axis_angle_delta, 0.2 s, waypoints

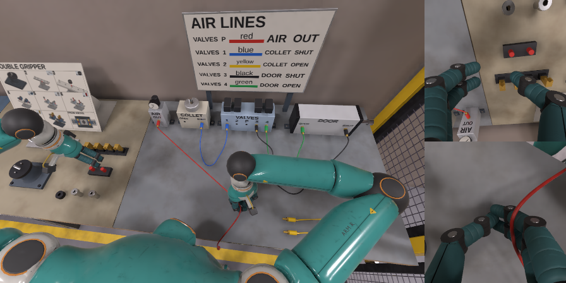R 286 -196 44, -14 -8 -99, -47 88 0, 0, tips 0 -4 144, 12 2 146, -12 2 146. L 348 321 164, 10 -1 -99, 16 99 0, 40, tips 0 29 145, 12 -28 147, -12 -28 146. Base. Camera 106 -171 732, 51 14 -85, 13 -99 -8

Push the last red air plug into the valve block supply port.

right position: -0.1 -0.6 0.1; rotation: 0.57 -0.47 0.67 0.2; thumb: 0.0 1.1 -0.6; index: 0.0 -0.8 -0.4; middle: 0.0 -0.8 -0.4
left position: 0.0 0.0 0.0; rotation: -0.44 -0.90 -0.06 0.1; gripper: 4.0; thumb: 0.0 0.0 0.0; index: 0.0 -0.1 0.0; middle: 0.0 0.0 0.0
base: 0.0 0.0 0.0
